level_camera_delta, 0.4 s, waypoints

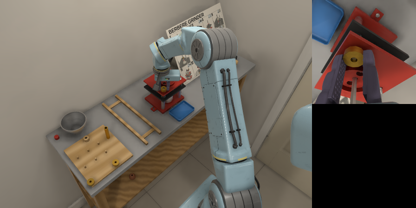R 22 754 779, 0 100 0, -100 0 0, 25. Base. Camera 1705, 0 74 67, 100 0 0

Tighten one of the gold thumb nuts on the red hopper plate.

R502500506500567500475 B500500500
